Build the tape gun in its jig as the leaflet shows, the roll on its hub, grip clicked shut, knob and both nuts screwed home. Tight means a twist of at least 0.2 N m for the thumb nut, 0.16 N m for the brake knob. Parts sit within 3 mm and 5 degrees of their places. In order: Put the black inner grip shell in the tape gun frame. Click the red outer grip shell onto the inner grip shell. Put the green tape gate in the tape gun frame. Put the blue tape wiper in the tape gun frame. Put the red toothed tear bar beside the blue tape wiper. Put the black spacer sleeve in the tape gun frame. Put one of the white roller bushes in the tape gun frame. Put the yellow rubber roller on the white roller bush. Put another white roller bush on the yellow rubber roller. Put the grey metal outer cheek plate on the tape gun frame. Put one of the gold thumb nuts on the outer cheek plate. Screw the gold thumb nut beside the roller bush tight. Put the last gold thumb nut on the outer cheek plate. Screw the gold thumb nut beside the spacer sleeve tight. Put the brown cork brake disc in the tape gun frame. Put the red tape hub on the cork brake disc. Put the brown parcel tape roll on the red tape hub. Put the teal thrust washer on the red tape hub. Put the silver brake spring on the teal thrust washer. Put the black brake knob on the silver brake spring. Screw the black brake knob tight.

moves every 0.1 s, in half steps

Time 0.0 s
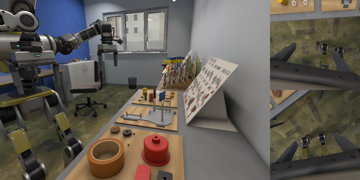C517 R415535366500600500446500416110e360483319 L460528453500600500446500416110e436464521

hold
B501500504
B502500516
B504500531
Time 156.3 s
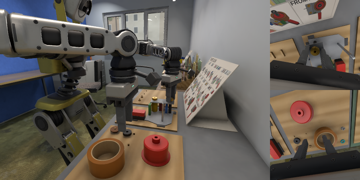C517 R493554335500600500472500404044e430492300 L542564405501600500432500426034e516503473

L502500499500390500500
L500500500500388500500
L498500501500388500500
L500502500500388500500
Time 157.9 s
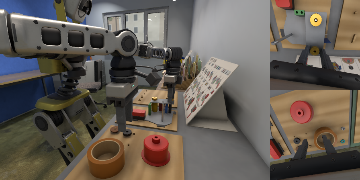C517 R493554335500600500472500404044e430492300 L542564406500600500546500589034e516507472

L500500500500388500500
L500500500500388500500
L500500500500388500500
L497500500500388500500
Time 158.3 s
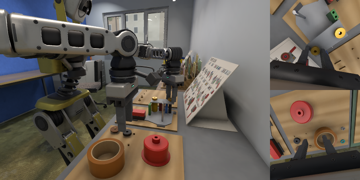C517 R493554334500600500472500404044e430492300 L542564405500600500463500593034e515508473

L497500500501388502500
L500500500500388500500
L500500500500388500500
L500500500500406500500
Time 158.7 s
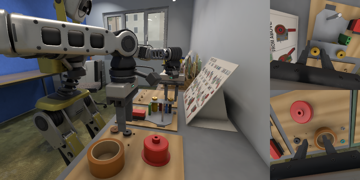C517 R493554335500600500472500404044e430492300 L542564406500600500403500525034e515510473

L502500499500440500500
L500500500500472500466
L500500500500490500500
hold
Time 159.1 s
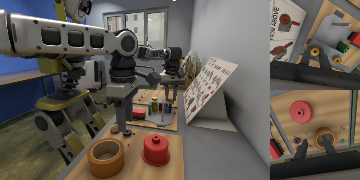C517 R493554335500600500472500404044e430492300 L542564405500600500400500505025e515511473

hold
L502500499500528500500
L502500499500574500500
L502500499500604500500
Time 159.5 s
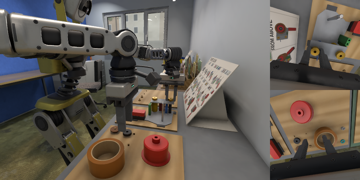C517 R493554335500600500472500404044e430492300 L542564405500600500408500539025e515510472

L502500499500614500500
L502500499500616500500
L502500499500616500500
L502500499500616500500
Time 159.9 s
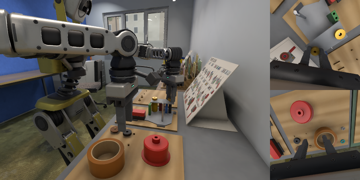C517 R493554335500600500472500404044e430492300 L542564405499600500471500596025e515509472

L502500499500616500500
L502500499500616500500
L502500499500614500500
L502500499500614500500
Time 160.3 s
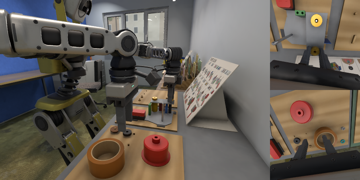C517 R493554335500600500472500404044e430492300 L542564405499600501545500589025e516507472

L500500500500616500500
L502500499500616500500
L502500499500614500500
L502500499498614501500
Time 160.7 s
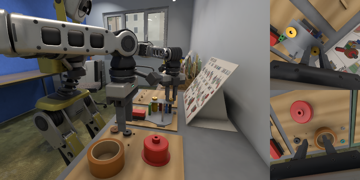C517 R493554335500600500472500404044e430492300 L542564405500600501599500512025e516506472

L501500502498614501500
L501500502498614501500
L503500500500614500500
L503500500500616500500
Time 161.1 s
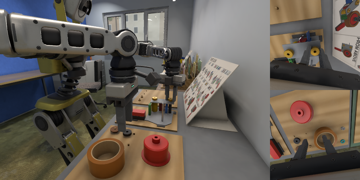C517 R493554335500600500472500404044e430492300 L542564405500600500573500432025e516505472

L503500500500616500500
L503500500500614500500
L503500500500614500500
L503500500500614500500
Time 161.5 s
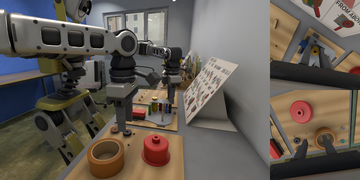C517 R493554335500600500472500404044e430492300 L542564405500600500495500400025e516504472

L503500500500614500500
L503500500500614500500
L503500500500614500500
L503500500497588500500
